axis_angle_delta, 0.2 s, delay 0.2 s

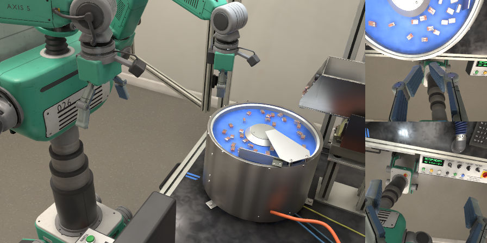R 414 -233 237, 0 0 -100, 0 -100 0, 116. L 528 142 144, -1 0 -100, 31 -95 -1, 13. Base. Camera 859 -728 651, -38 74 -56, 88 48 4

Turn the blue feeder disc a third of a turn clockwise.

left position: 1.0 -1.2 -4.8; rotation: -0.01 0.00 1.00 9.4; gripper: 0.0
base: 0.0 0.0 0.0
